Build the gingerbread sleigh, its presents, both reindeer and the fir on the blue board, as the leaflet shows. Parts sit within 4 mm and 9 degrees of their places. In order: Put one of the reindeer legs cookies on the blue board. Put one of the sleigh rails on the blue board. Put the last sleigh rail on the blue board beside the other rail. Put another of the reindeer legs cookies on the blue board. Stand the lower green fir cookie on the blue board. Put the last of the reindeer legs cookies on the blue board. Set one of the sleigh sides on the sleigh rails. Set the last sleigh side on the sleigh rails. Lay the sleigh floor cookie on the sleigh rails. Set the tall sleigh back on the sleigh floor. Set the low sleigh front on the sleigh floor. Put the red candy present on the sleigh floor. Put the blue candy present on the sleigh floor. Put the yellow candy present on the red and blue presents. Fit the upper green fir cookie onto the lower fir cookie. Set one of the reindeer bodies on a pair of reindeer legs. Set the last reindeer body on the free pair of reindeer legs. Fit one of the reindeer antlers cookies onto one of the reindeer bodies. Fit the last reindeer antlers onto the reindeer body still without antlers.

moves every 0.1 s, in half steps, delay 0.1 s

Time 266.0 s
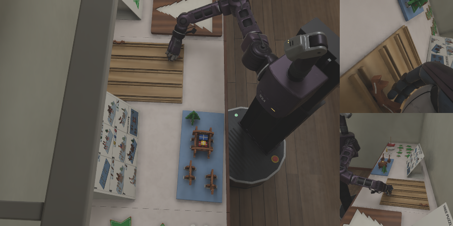C568 R498865475459591500497499400018t512524604i520555606m506554605r492533556l482533550e575798499

Rt500505500i500496500m500496500
Rt500504499i500497499m500498499
Rt500502500i500498500m500498500
Rt501506498i500496499m499498499r500501499
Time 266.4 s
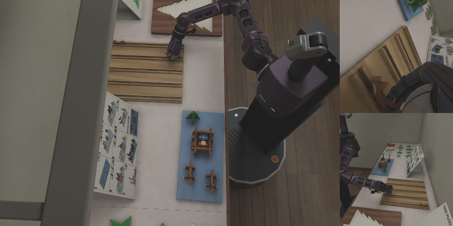C568 R498865475459591500497499400006t513530605i520549606m506549605r492533556l482533550e575798499

Rt501512496i499493498m499495498r500500498l500500498
R498496499t502516494i498491497m499493497r500500497
R498486499t501513495i498492497m500494497l501500498
R500472497t501512496r500500498l501500498
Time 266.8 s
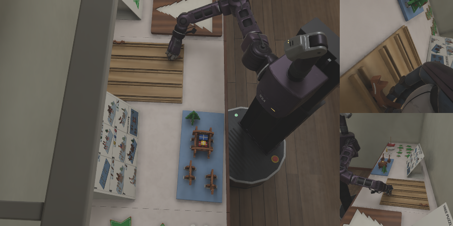C568 R498865475459591500497499400003t513531604i520548606m505548605r492533554l482533549e575798499

R501456498t501511496m500495498r500500498
R501448498t501510496i499493497r500500498l500500498
R500464500t501509497i499494498r500500498l500500498
Ri499495498m500496498r500500498
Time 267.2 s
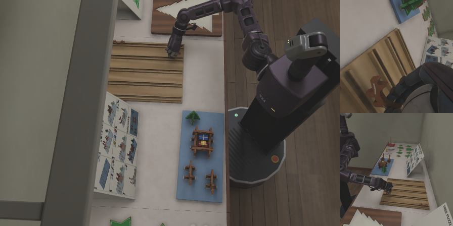C568 R498857476459591501497499400003t512531604i520547605m505548605r492533552l483533547e576794500

R498498499r500500498l500501498
Rt501509497r500501498
R499498492
R502494464
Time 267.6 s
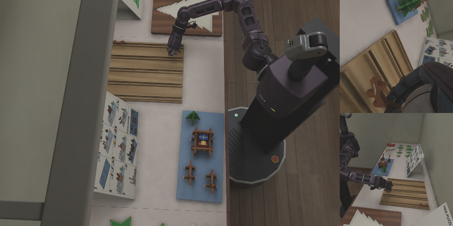C568 R498855476459591500497499400004t512531604i519547605m506547605r492533549l482534544e577794500

R505490433
R508488406t501510497i499494498r500501499l500501499
R510486392
R511484384500502500500
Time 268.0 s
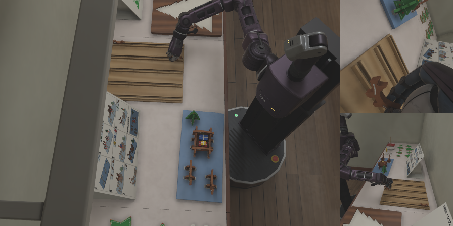C568 R499854465459591501497500400004t512531604i519547605m506547605r492534548l482534544e576791500

R510484382
R510484382t501509497i499495498r499501499
R512486380t501508497e430478486
R512486380e425500480
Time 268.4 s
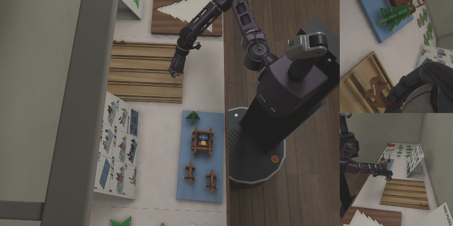C568 R501851441459591502496500400004t512531604i520547605m506548605r492535548l482535543e565782499

R509484378498502499500i500496499m499497499
R509484380t501509497i500495499m499496499
R509482383t501511496i499494498m499495498
R510482382
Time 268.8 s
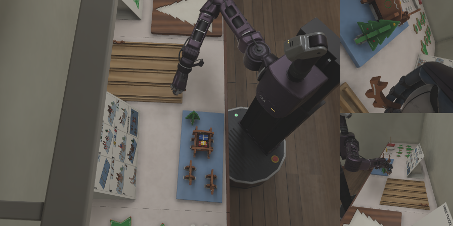C568 R503848417460591501496500400004t512531604i520547605m505548605r491536547l482535543e549784494

R509484383497502500500t501510497
R508484385t502509497i499495498
R508482385498502499500e401492400
R511480384500502500500m500496498e409486389
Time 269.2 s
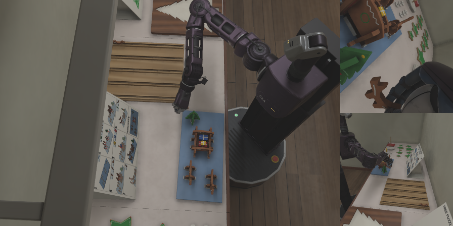C568 R505844393460591501495499400004t512531604i520547605m505547605r491536547l482535543e527785479

R513482384t501509497e421486381
R513482384e434490378
R513482384498502499500e449492376
R512484383e460492378
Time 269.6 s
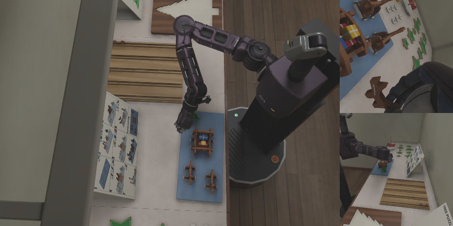C568 R507841369460592502494499400004t512531604i520547605m505547605r491536547l482535543e510782454

R510486382e473494376
R510488382e483492379
R513490381499500502500e495498378
R515492383e503496384
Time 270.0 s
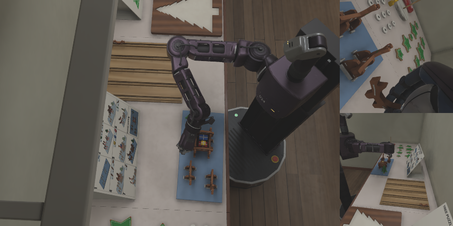C568 R509838345461592502493499400004t512531604i520547605m505547605r491536547l482535543e504781428

R514494387497502500500
R512498401
R509506426
R506506460
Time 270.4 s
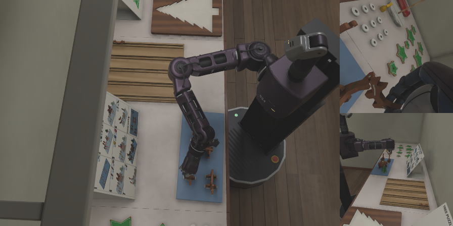C568 R511837322461592502492498400004t512531604i520547605m505547605r491536547l482535543e506781406

R503502487
hold
hold
hold
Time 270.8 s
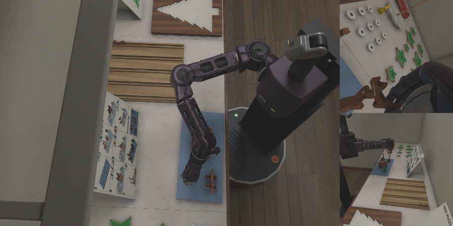C568 R512838317461592501492498400004t512531604i520547605m505547605r491536547l482535543e507782401

hold
hold
R503500503
hold
hold
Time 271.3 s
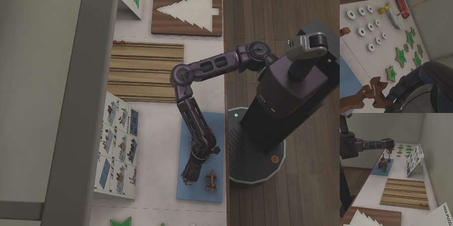C568 R512838317461592501492498400004t512531604i520547605m505547605r491536547l482535543e507782401

hold
R504500498
R506502500497502500500
R506506500496502499500
R504510501
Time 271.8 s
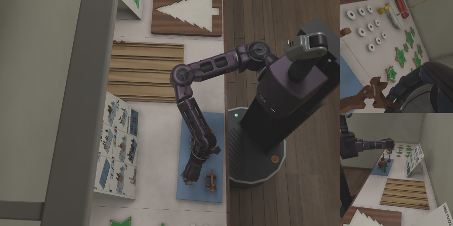C568 R512838317461592500491497400004t512531604i520547605m505547605r491536547l482535543e507782401

R503514500497500500500
R501516498499500502500
R501516498
R504516498
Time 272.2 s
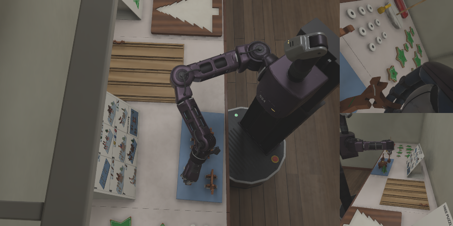C568 R512842317461592499491495401004t512531604i520547605m505547605r491536547l482535543e507785402

R504516501
R503514500
R502510501
hold
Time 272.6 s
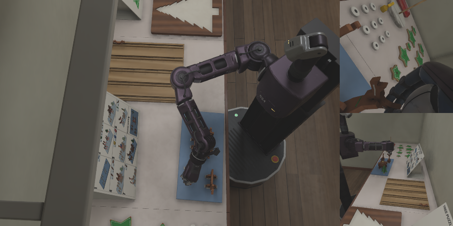C568 R512845317461592499491495401004t512531604i520547605m505547605r491536547l482535543e507787402

R503500500
hold
hold
hold
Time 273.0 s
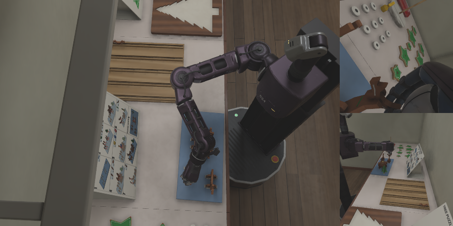C568 R512845317461592499491495401004t512531604i520547605m505547605r491536547l482535543e507788402

Rt501505499i499497499m500498499
Rt500501500i500499500m500499500
Rt500498500i500502500m500502500
Rt500496500i500504500m500504500
Rt500494500i500508500m500507500r500500501l500500501
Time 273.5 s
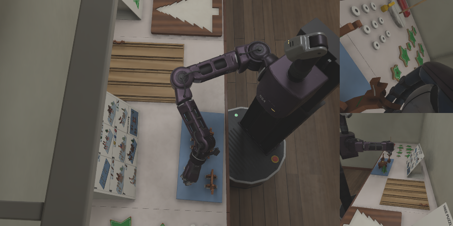C568 R512845317461592499491495401007t512529604i520548605m505549605r491536547l482535543e507788402

Ri500507500r501497503l500500503
Rr500499505l500499503
Ri500501500r500499503l501498505
R503486500r500500502l500499503
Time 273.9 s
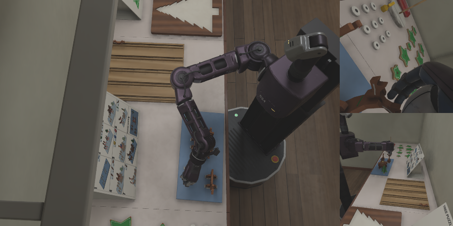C568 R512845317461592499491495401019t512524604i520555605m505555605r492534551l482534546e507788402

R503462497r500500502e498470499
R499448504l500500501
R494452516r500500502
R481466540502496501500r500500502
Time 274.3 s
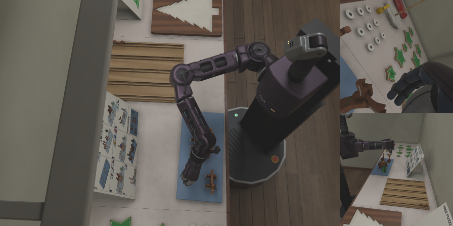C568 R511838318461592499491495401019t512523604i520555605m505555605r492534553l481533549e507783402

R462480568500492503500l501500501
R448492590500490503500r500500502
R443498602502490504500e492488618
R444502600502492504500l500499501e502488610
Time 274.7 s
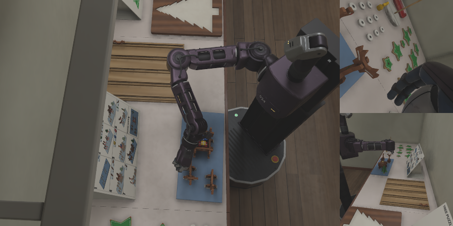C568 R503834332459591497497495400019t512523604i520555605m505555605r492534555l482533550e504780417

R447504600502492504500
R447506600502490504500
R446508601502490504500
R444510600500490503500
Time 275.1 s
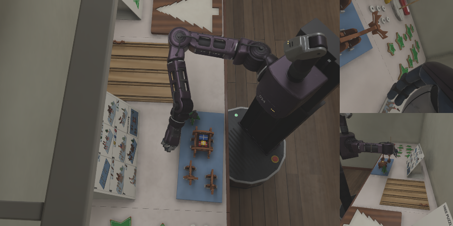C568 R491835353456590494504496400019t512523604i520555605m505555605r492534556l482532550e506779440

R442512600502490504500
R441512598502490504500e535494576
R444510597502490504500
R446508599502490504500
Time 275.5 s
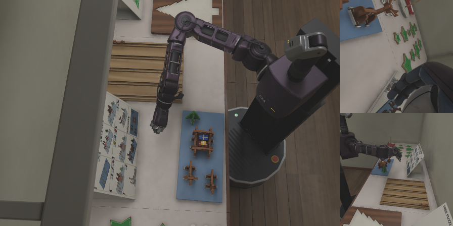C568 R479838374455589492511496401019t512523604i520555605m505555605r492534556l482532550e512779459

R447508600502490504500
R451506590502492504500
R458508575503492503500
R474504549502494501500
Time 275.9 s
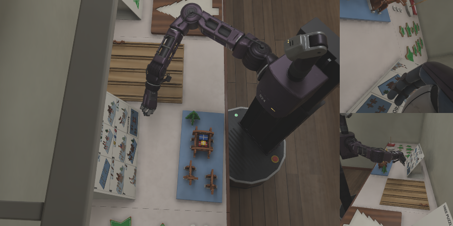C568 R468839394453588489517497401019t512523604i520555605m505555605r492534556l482532550e520780470

R489502522
R499500504
hold
hold
hold
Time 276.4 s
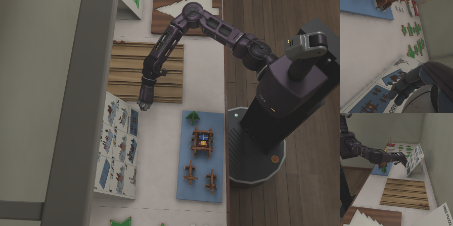C568 R465840398453588489519497402019t512523604i520555605m505555605r492534556l482532550e521782473

B501499499
B506495490
B516486475
B527475457
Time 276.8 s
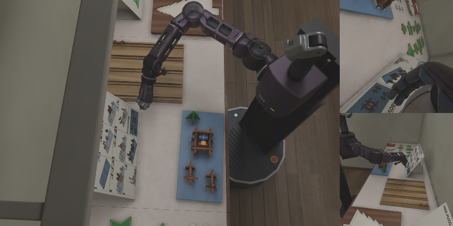C568 R464840401453588490517498402019t512523604i520555605m505555605r492534556l482532550e521782473

R493504502500500500500 B535467443
B540461433
B541460431
B539463436
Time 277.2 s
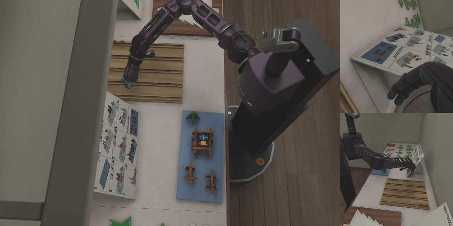C568 R445840431452588498501498400019t512523604i520555605m505555605r492534556l482532550e515782490

B533469445
B525477460
R507496495 B514487478
hold
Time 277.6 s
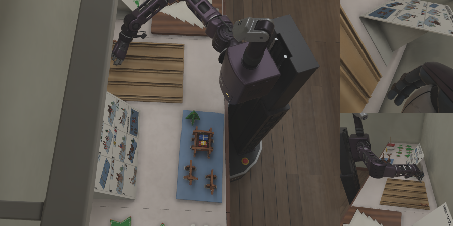C568 R434840458452588504487497401019t512523604i520555605m505555605r492534556l482532550e512782509

hold
hold
hold
hold
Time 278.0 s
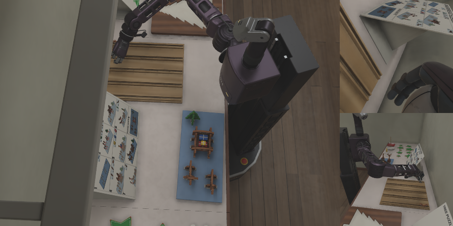C568 R435840458452587505486498401019t512523604i520555605m505555605r492534556l482532550e511782510

hold
hold
R502500501
R496508526502498501500
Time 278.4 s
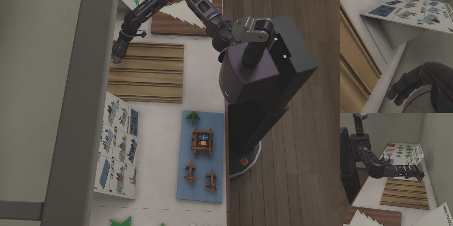C568 R434840458452588505486498401019t512523604i520555605m505555605r492534556l482532550e511782510

R491518556502496501500
R486526580502494501500
R482528593500492503500
R484528600502492504500
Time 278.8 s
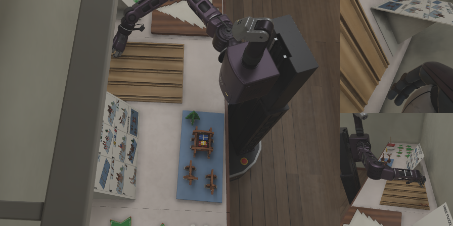C568 R432844471451587504489498401019t512523604i520555605m505555605r492534556l482532550e513783511

R486530604503492505500
R484534603505492504500
R482536591503492503500
R486538562
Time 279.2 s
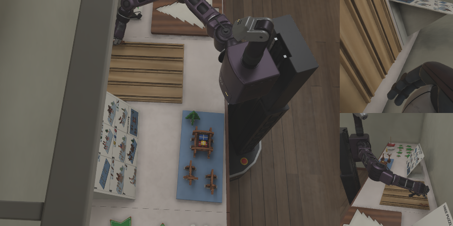C568 R428851492449586501495499400019t512523604i520555605m505555605r492534556l482532550e511786510

R491536532502498501500
R498522511
hold
hold
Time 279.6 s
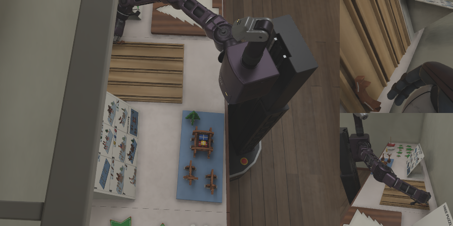C568 R426857499448586501497499400019t512523604i520555605m505555605r492534556l482532550e506792505

hold
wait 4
R501498496
hold
hold
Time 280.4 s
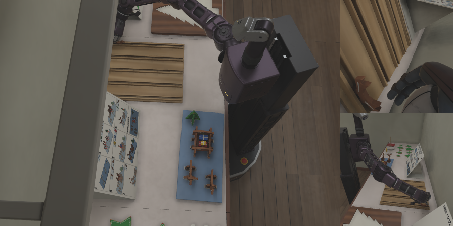C568 R426857499448586501497500400019t512523604i520555605m505555605r492534556l482532550e506791505

hold
R503516497
R502534494e494528489
R502540494e492536488
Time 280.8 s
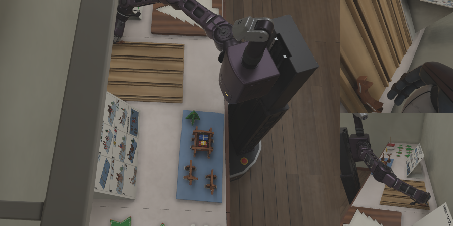C568 R426859498448586501497499400019t512523604i520555605m505555605r492534556l482532550e505792505

R503534497e496534489
R501518498
hold
hold
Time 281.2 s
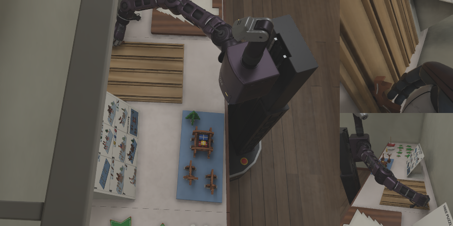C568 R426865498448586501497499400019t512523604i520555605m505555605r492534556l482532550e505798503

R503498497
Rt500505500i500495500m500495500
hold
Ri500494500m500495500
Rt500505500i500496500m500496500
Rt501504499i500497499m500498499r500500499l500500499
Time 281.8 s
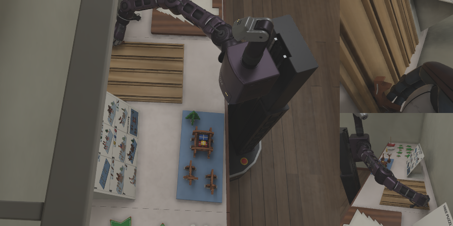C568 R427865498448586501497499400010t512528604i520550606m505550605r492534556l482532550e505798503

Rt500503500i500499500m500498500r500501500
Rt501506498i499496499m500497499r500500499
Rt501511496i499493498m499494498r500500498l501501498
R501496498t502515494i498491496m499493496
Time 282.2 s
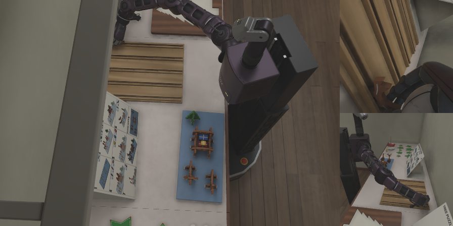C568 R426865498448586501497499400006t513530604i520548606m505548605r492534555l482532550e505798503

R501486498t501512495i499493497m499494497r500500497l501501498
R503472497t501511497l500500498
R503456497t501512496i499493498r500500498l500500498
R503450500t501514495i498492497m500494497r500500498l500500498e518488516
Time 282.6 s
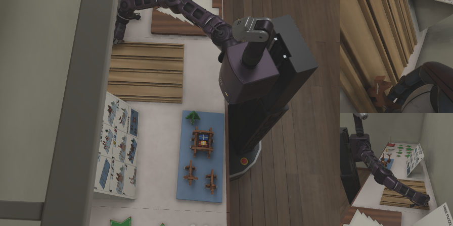C568 R426863498448586501497500400003t512531604i520547605m505547605r492534552l482533547e505796504

R503464500t501513495i498493498m500494498r500500498e512494511
Rt501511496i499494498m500495498r500500498l500501498
Rt501510497r500500498
Rt501508497i499495498m500496498r500501498l500501498
